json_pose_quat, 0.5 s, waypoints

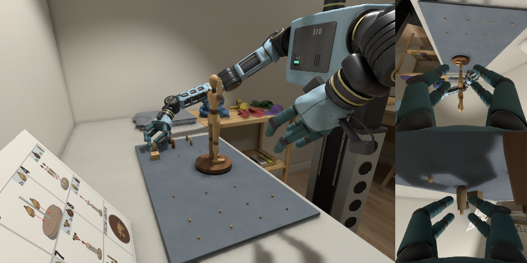R 660 -141 836, 44 74 -50, -86 51 0, 25, tips 18 -21 131, 19 21 131, -19 21 131, -19 -21 131. L 382 320 1005, 17 -65 -74, 97 24 0, 41, tips 18 28 131, 19 -29 131, -19 -28 131, -19 28 131. Base. Camera 634 685 1165, -18 -93 -34, -98 19 -2
{"right": {"position": [0.660, -0.141, 0.836], "rotation": [0.435, -0.427, 0.753, 0.247], "gripper": 0.025, "thumb": [0.018, -0.021, 0.131], "index": [0.019, 0.021, 0.131], "middle": [-0.019, 0.021, 0.131], "ring": [-0.019, -0.021, 0.131]}, "left": {"position": [0.382, 0.320, 1.005], "rotation": [0.286, 0.575, 0.734, -0.221], "gripper": 0.041, "thumb": [0.018, 0.028, 0.131], "index": [0.019, -0.029, 0.131], "middle": [-0.019, -0.028, 0.131], "ring": [-0.019, 0.028, 0.131]}, "base": [0.000, 0.000, 0.000]}

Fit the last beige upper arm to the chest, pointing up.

{"right": {"position": [0.660, -0.141, 0.835], "rotation": [0.435, -0.425, 0.755, 0.245], "gripper": 0.016, "thumb": [0.018, -0.017, 0.131], "index": [0.019, 0.016, 0.131], "middle": [-0.019, 0.017, 0.131], "ring": [-0.019, -0.017, 0.131]}, "left": {"thumb": [0.018, 0.029, 0.131]}}
